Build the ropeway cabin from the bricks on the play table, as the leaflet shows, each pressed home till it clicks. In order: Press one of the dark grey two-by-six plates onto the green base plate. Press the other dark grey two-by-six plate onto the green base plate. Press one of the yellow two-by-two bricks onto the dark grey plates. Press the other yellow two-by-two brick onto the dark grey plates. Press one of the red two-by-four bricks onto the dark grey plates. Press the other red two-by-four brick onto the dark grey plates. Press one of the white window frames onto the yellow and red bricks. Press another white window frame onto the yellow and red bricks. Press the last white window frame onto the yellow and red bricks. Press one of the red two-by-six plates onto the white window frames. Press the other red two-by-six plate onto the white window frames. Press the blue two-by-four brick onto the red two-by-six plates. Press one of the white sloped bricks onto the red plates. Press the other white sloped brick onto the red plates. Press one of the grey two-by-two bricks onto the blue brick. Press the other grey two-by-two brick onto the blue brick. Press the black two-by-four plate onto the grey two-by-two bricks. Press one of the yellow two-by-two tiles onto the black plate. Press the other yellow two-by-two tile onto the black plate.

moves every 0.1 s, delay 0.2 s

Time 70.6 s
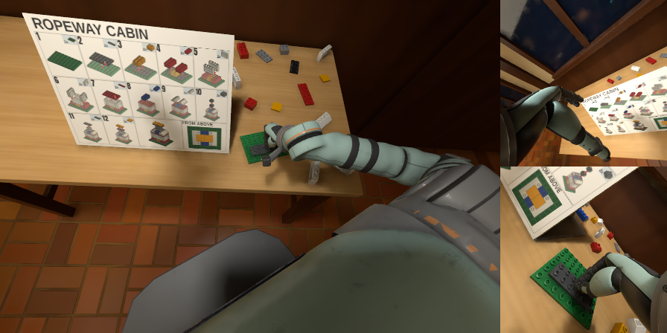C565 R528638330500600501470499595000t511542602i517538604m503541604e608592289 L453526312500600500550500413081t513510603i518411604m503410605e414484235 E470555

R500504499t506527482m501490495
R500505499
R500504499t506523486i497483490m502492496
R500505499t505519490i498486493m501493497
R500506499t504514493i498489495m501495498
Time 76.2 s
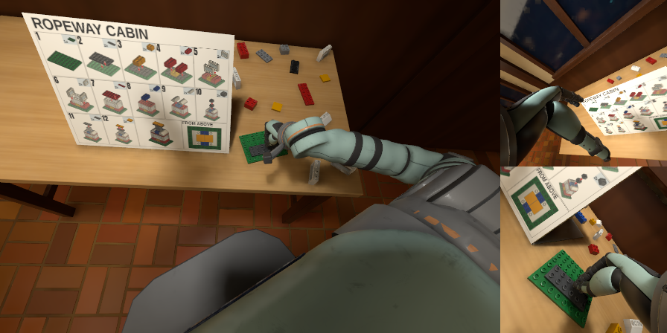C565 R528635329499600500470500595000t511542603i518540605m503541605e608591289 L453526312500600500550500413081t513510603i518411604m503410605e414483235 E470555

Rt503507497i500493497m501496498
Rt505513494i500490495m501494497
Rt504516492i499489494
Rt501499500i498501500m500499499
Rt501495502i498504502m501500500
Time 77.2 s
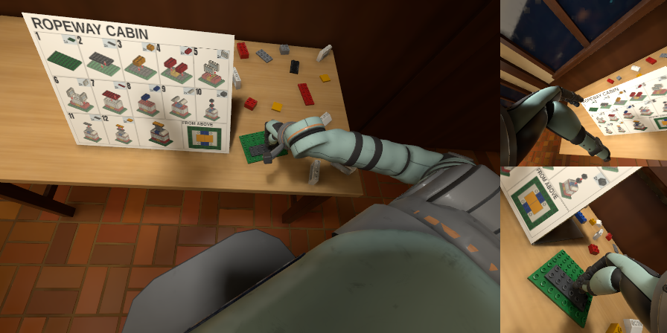C565 R528635329499600500470500595000t511545602i518538604m503541605e608591289 L453526312500600500550500413081t513510603i518411604m503410605e414483235 E470555

Rt501493502i499503501m500501500
hold
Rt501497501i499500500m500499499
Rt503514494i498489495m501494497
Rt504519490i498485492m501492496
Rt503508497i499493497m500496498
Rt501501500i498499499m500498499
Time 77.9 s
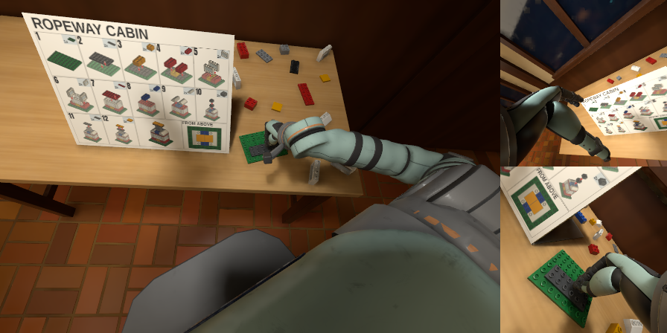C565 R528635329499600500470500595000t512543602i519539604m504541605e608591289 L453526312500600500550500413081t513510603i518411604m503410605e414483235 E470555

Rt501499501i499499500
Rt501497501i499501500m500499500
Rt504516492i498488494m501493496
Rt504514492i498488494
Rt504514492m501493496
Rt503516491i498488494m500492496
Rt504521488i497484492m500491495
hold
Rt504513494i498490495m502494497
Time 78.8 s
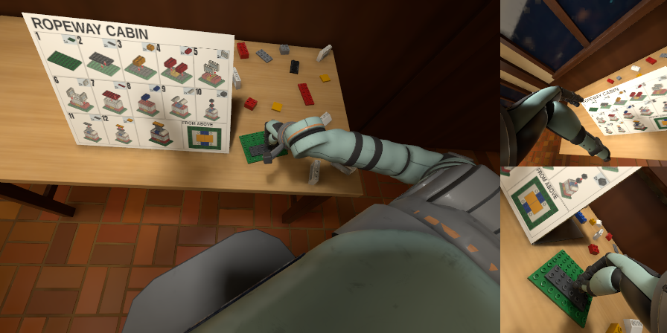C565 R528635329499600500470500595000t512544602i518539604m503541605e608591289 L453526312500600500550500413081t513510603i518411604m503410605e414483235 E470555

Rt501499500i499498499m499498499
Rt501499500
Rt500496501i498500500m499500500
Rt504519489i497485492m501492495
Rt505521488i498483491m501491495
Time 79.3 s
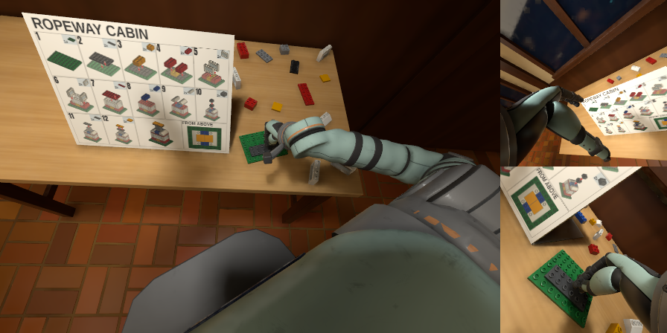C565 R528635329499600500470500595000t512544602i518539604m503541605e608591289 L453526312500600500550500413081t513510603i518411604m503410605e414483235 E470555

Rt504519490i498485492
Rt502507497i498493497m499496498
Rt503516491i498487493m499493496
Rt503512494i498489495m499495497
Rt503509496i499490496m500495498
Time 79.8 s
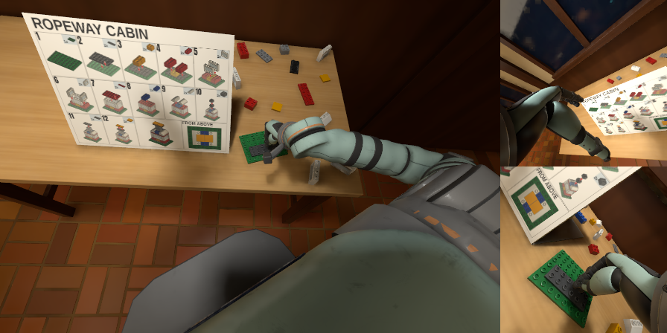C565 R528635329499600500470500595000t512545602i518539605m505540605e608591289 L453526312500600500550500413081t513510603i518411604m503410605e414483235 E470555

Rt503510495
Rt501495502i498501500m500501500
Rt501492503i498503501m500502501
hold
Rt503511494i498490495m501495497
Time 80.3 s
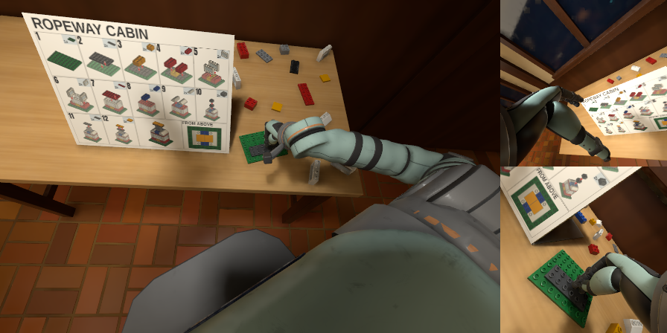C565 R528635329499600500470500595000t512544602i519539604m503540605e608591289 L453526312500600500550500413081t513510603i518411604m503410605e414483235 E470555

Rt502507497i499492497m501496498
Rt502509496i499491496
Rt503515492i498487493m500494496
Rt501497502i498499500m499500500
Rt500495502i498502500
Rt503509495i498491496m501496498
Rt502498500i499498499m501499499
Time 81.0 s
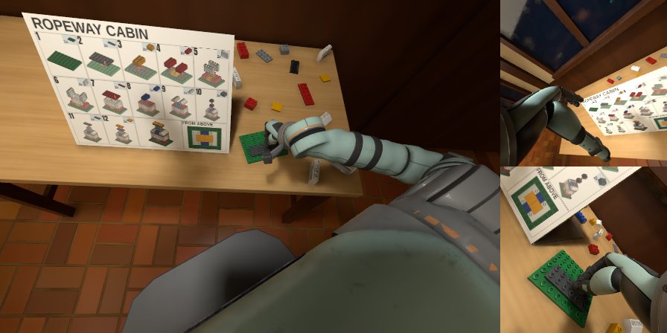C565 R528635329499600500470500595000t511544602i518540605m503541605e608591289 L453526312500600500550500413081t513510603i518411604m503410605e414483235 E470555

Rt502499500i500497499
Rt503508496i500492496m501496498
Rt504516492i499487494m501494497
Rt504519490i498485492m501493496
Rt505523487i498482490m501491495
Rt503513494i499489495m500495497
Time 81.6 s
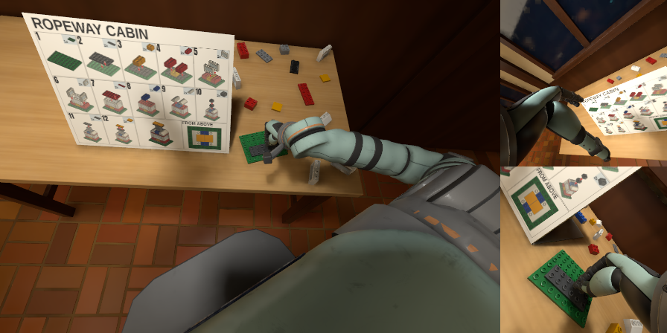C565 R528635329499600500470500595000t511544602i517540605m503540604e608591289 L453526312500600500550500413081t513510603i518411604m503410605e414483235 E470555

Rt501499501i499499500m500499500
Rt502505498i499494497m501497499
Rt503503499i500494498m501498499
Rt503506497i499493497m501497498
Rt503509496i499491496m500496498
Rt503507497i499492497
Rt503509496i499491496m500496498
Rt501492503i499502501m501501501
hold
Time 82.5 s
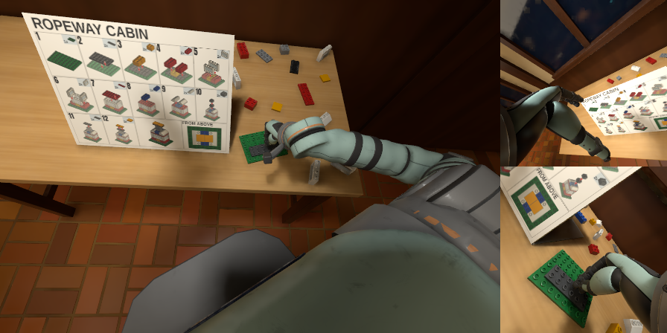C565 R528635329499600500470500595000t512545602i518540605m503540605e608591289 L453526312500600500550500413081t513510603i518411604m503410605e414483235 E470555

hold
R504496502500499500500t501491503i500503501m500503501
R509493506500498500500t501482503i501512502m500509501
R516489511500497500500t501477503i500523502m500523501
R524486517500496500500t501472502i500523500m500525500
R531485523500496499500t500476500i499519498
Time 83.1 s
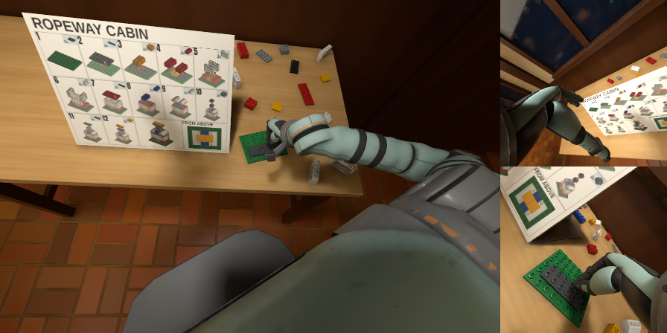C565 R530634331499600500469500595000t512543603i518543606m503542605e610588289 L453526312500600500550500413081t513510603i518411604m503410605e415483235 E470555

R536484527500496499500t500486499m500509499
R538486529500496500500
R537488530501497500500m500502500
R534487530501498500500i500501500
R533487529500498500500
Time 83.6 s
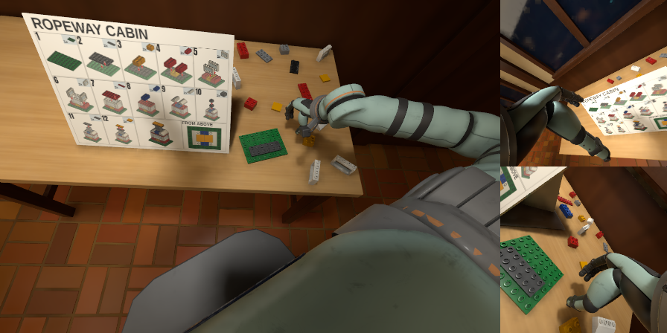C565 R548627344500600499461501592042t513512604i518566605m503567605e621564290 L453526312500600500550500413081t513510603i518411604m503410605e414484235 E470555

R531488525500498499500
R528489521e497471505
R521491514501499500500
R513494508
R506496503
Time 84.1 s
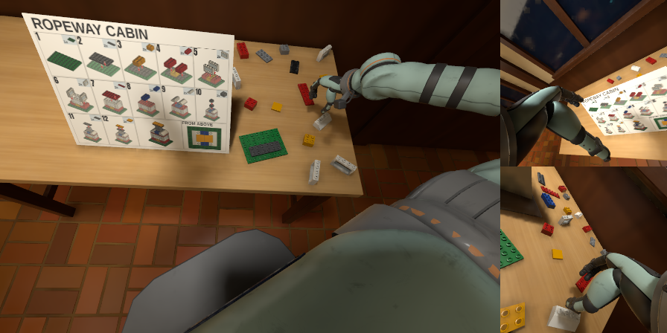C565 R565621360500600499458501591044t513511604i518567605m503568605e621545291 L453526312500600500550500413081t513510603i518411604m503410605e414484235 E470555

hold
hold
hold
hold
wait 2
R500498498
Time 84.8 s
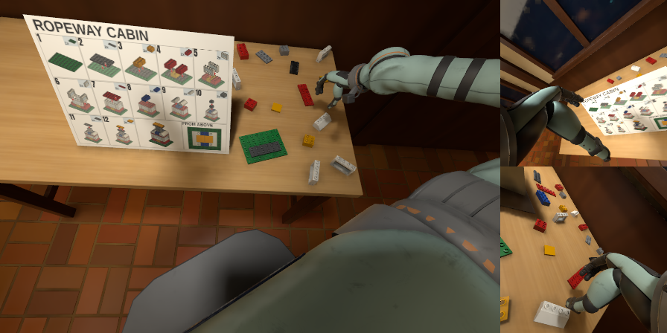C565 R569621362500600500457500590044t513511604i518567605m503568605e621542292 L453526312500600500550500413081t513510603i518411604m503410605e414484235 E470555

hold
R500497498
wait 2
R499497500501499500500
R495494506504498501500e497499504
R490489513508496502500e495498507
R484484519511493503500e494497510
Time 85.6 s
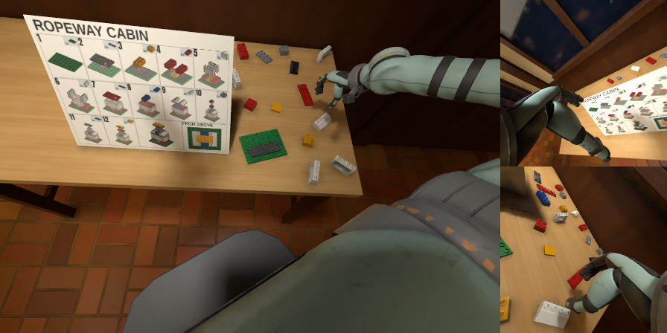C565 R568620363500600501456499590044t513511604i518567605m503568605e621542292 L453526312500600500550500413081t513510603i518411604m503410605e414484235 E470555

R479477524514490505500e493494512
R476470525517487506500e491493513
R474464525519484505500e490492513
R471459523520480505500
R471454518521476505500
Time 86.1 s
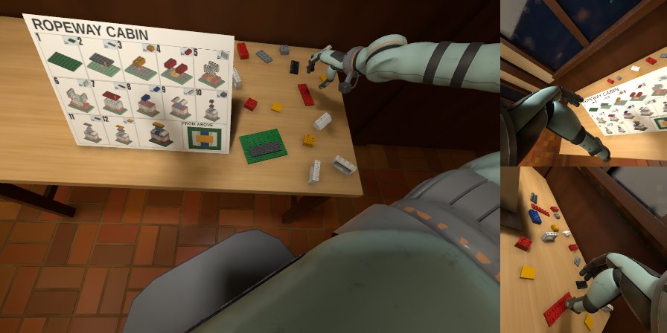C565 R559610375491597522444477580044t513511604i518567605m503568605e617539297 L453526312500600500550500413081t513510603i518411604m503410605e414483235 E470555

R475452510519474503500e490484508
R482452501517472500500
R492457492513471496500
R504461486509473493500e496478497
R517467480505475489500e499480492
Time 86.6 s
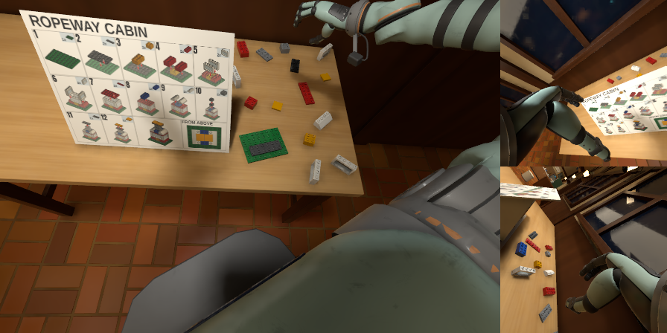C565 R544585384470584546419452534044t513511604i518567605m503568605e612529301 L454525311500600500550500413081t513510603i518411604m503410605e415483234 E470555

R530473476501478486500e503484488 Le500501502
R543480473496483484500e505489484
R557476470492486482500e507487477
R565478468489491481500e510489475
R559489468487497484500e508499482
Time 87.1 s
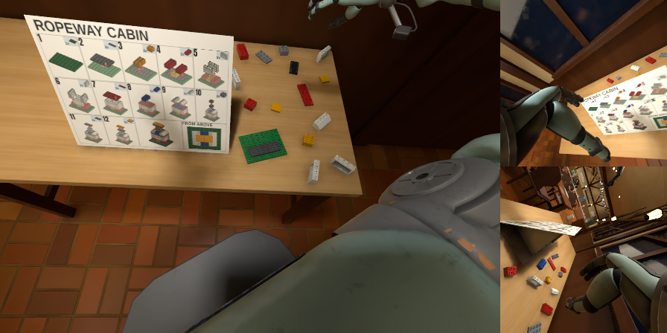C565 R552572376468587538405468493044t513511604i518567605m503568605e610519298 L453526312500600499550499413081t513510603i518411604m503410605e414484236 E470555

R554492470486501487500e508502486
R548495472485503489500e508504488
R540497474486503491500e507505491
R532499478488504493500e505506493
R523499482491504496500
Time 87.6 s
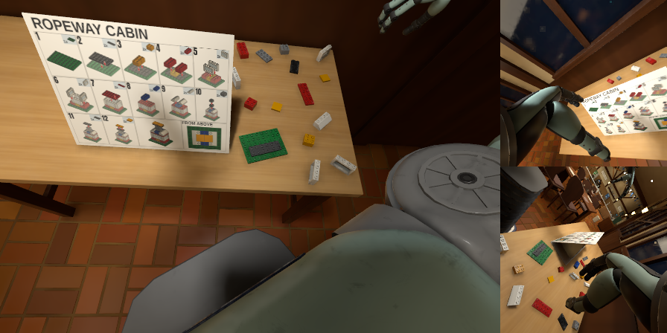C565 R585566359492598515401493492044t513511604i518567605m503568605e616516285 L453526312500600500550500413081t513510603i518411604m503410605e414484235 E470555

R515499487493503497500e503504497
R507499492
hold
hold
R499498499
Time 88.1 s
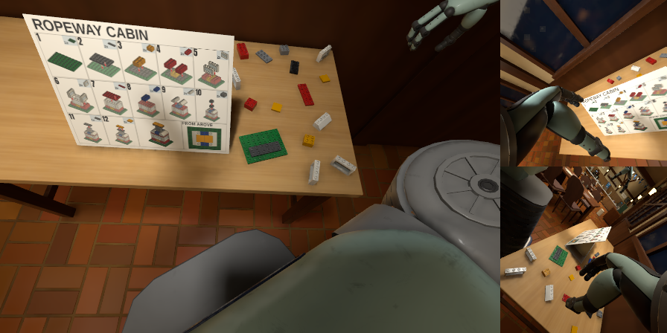C565 R597566351500600501400500499044t513511604i518567605m503568605e618518281 L453526312500600500550500413081t513510603i518411604m503410605e414484235 E470555

hold
hold
hold
B502500504
B505500512
B510500523
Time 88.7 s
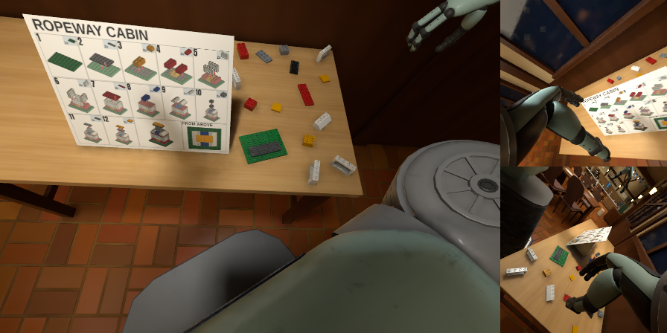C565 R597566351500600500400500499044t513511604i518567605m503568605e618518281 L453526312500600500550500413081t513510603i518411604m503410605e414484235 E470555

B515501535
B520501545
B523501554
B526502561
B529502567
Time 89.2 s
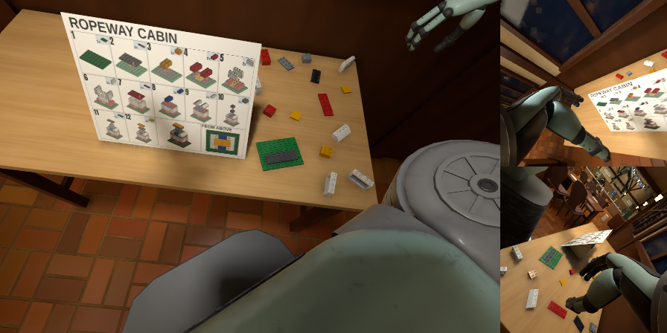C565 R597566351500600501400500499044t513511604i518567605m503568605e618518282 L453526312500600500550500413081t513510603i518411604m503410605e413484236 E470555

B532502572
B533503576
B533503577
B533503577
R500497497500500500500 B532503575
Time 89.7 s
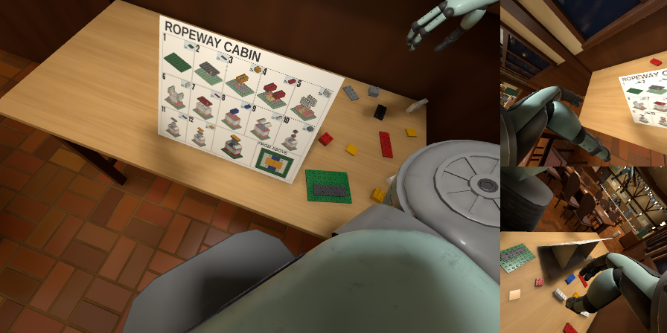C565 R597567351500600500400500499044t513511604i518567605m503568605e618518281 L453526312500600500550500413081t513510603i518411604m503410605e413484235 E470555

B531502571
B528502565
B525502557
B521501549
B517501540
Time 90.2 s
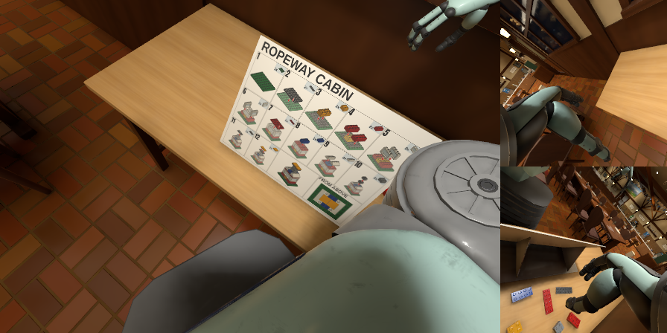C565 R597566350500600500400500499044t513511604i518567605m503568605e618518280 L453526312500600500550500413081t513510603i518411604m503410605e414484234 E470555

B513501529
B508500518
B503500508
hold
hold
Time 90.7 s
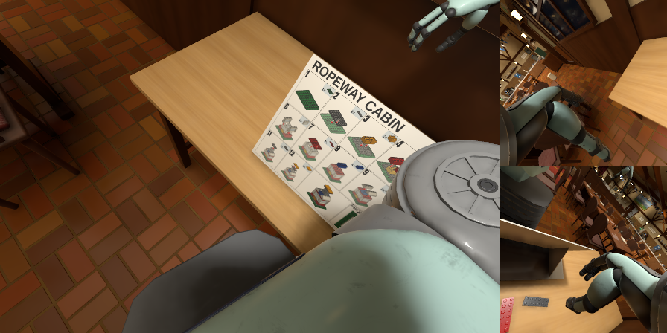C565 R598566350500600500400500499044t513511604i518567605m503568605e619518280 L453526311500600500550500413081t513510603i518411604m503410605e415483234 E470555

hold
hold
hold
hold
hold
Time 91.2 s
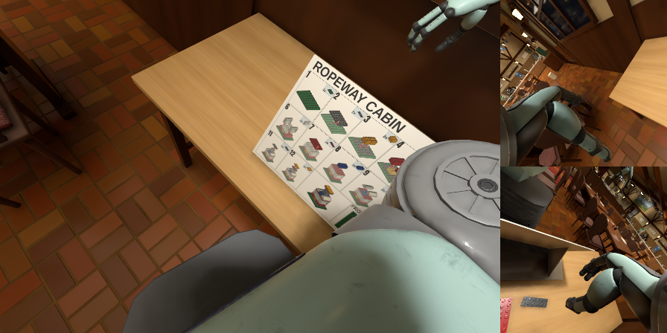C565 R597566351500600500400500499044t513511604i518567605m503568605e618518281 L453526312500600500550500413081t513510603i518411604m503410605e414484235 E470555

hold
R499503498500499500500
R498510499500497500500
R497520500500494500500
R497529499500492500500
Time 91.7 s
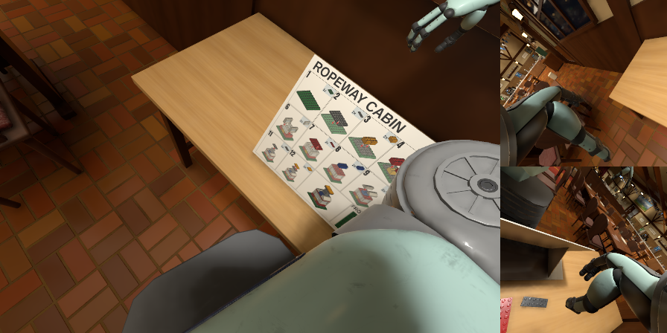C565 R597567351500600500400500498044t513511604i518567605m503568605e618518281 L453526312500600500550500413081t513510603i518411604m503410605e414484235 E470555

R496538500500490500500
R495544501501489500500
R494546501501488500500
R494546501500488499500
R494546501500488499500
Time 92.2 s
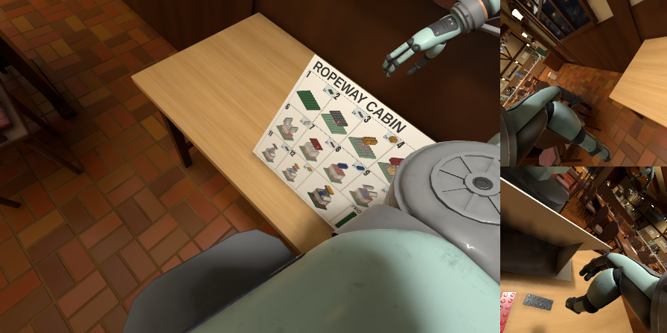C565 R595586351499600500402499482044t513511604i518567605m503568605e616521289 L453526312500600500550500413081t513510603i518411604m503410605e414484235 E470555

R493546501501488500500
R494545500501488500500
R496543499501489499500
R496541499501491499500
R496537499501493500500e485521522
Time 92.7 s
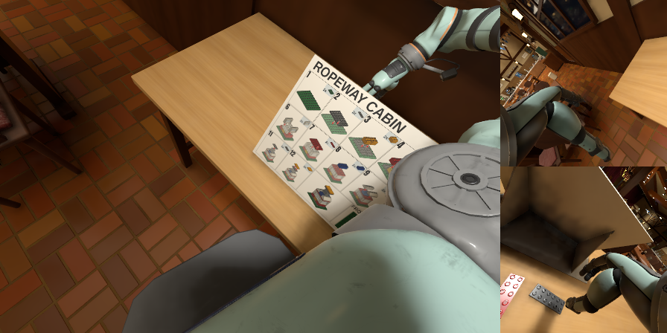C565 R592613352499600500409499459044t513511604i518567605m503568605e610529304 L453526312500600500550500413081t513510603i518411604m503410605e414484235 E470555

R497530499
R499523499501499499500
R500516498500499499500
R500508498
hold
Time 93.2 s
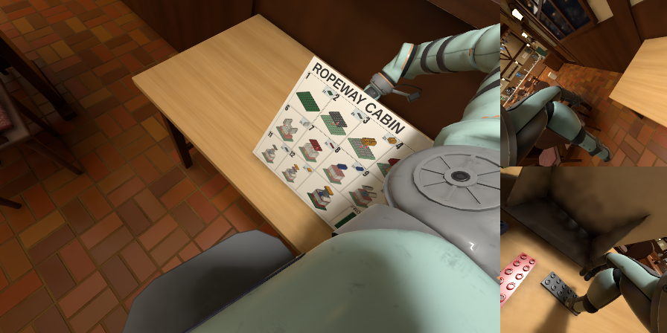C565 R590633353500600500414500450044t513511604i518567605m503568605e604541314 L453527312500600500550500413081t513510603i518411604m503410605e414484235 E470555

hold
R500498499
hold
R499499499t500503500i500497500m500497500
R499505500t500507500i500496500m500498500
R500511501t500502500i500498500m500498500
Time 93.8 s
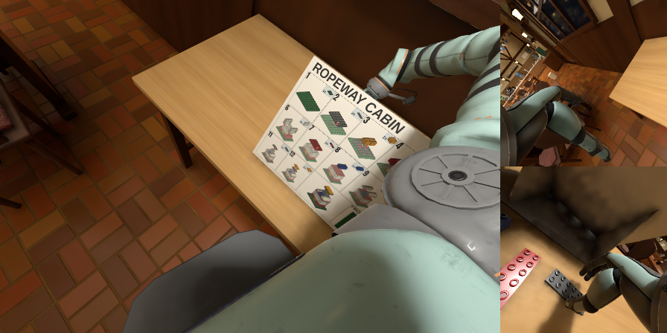C565 R590636353500600500414500449044t513511604i518567605m503568605e603543315 L453527312500600500550500413081t513510603i518411604m503410605e414484235 E470555

R500512501t500508499i500495499m500497499
R499509500t500499500i500501500m500499500
R499505499i500501500
R500502499
R500500498
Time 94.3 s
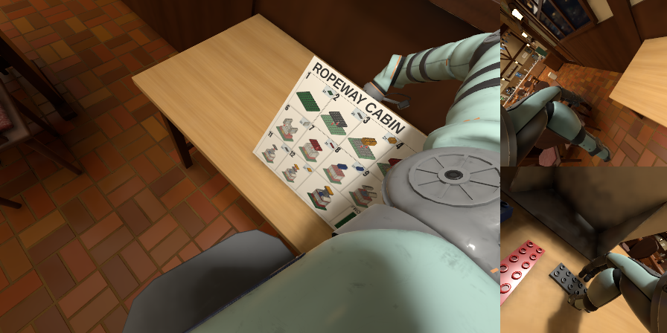C565 R590642353500600499414500449033t513517604i518563605m504564605e601547317 L453527312500600500550500413081t513510603i518411604m503410605e414484235 E470555

hold
hold
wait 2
R499498500
hold
hold
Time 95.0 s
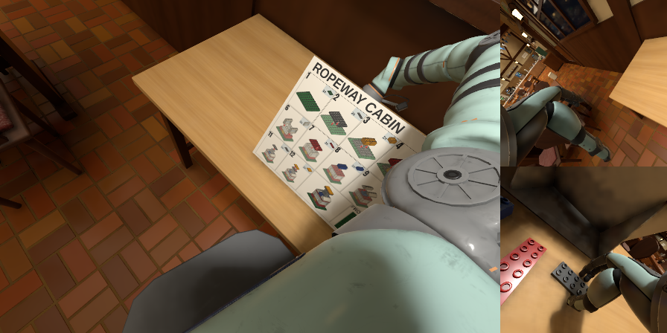C565 R590643353500600500414500449038t513514604i518565605m503565605e601548317 L453527312500600500550500413081t513510603i518411604m503410605e414484235 E470555

hold
hold
R500499499
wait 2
R499498498
hold
R500498498
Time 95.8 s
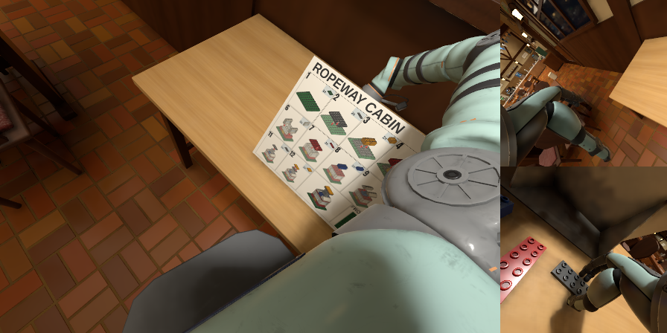C565 R590643354500600500414500449038t513514604i518565605m503565605e600549317 L453527312500600500550500413081t513510603i518411604m503410605e414484235 E470555

R500499499
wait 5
Rt500499500
hold
Rt500501500i500499500m500499500
Rt500505500i500496500m500495500
hold
Ri500496500m500495500
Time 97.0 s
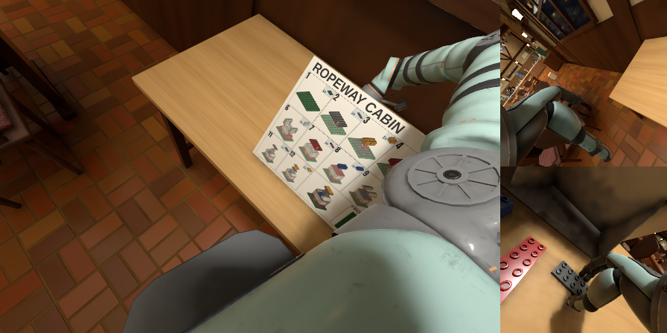C565 R590643354500600500414500449038t513514604i518565605m504565605e600549317 L453527312500600500550500413081t513510603i518411604m503410605e414484235 E470555

Rt500504500i500496500m500495500
Rt500504500i500496500m500495500
Rt500499500i500496500m499500500
Rt500504500i500499500m500500499
Rt500508498i500497499m500498499
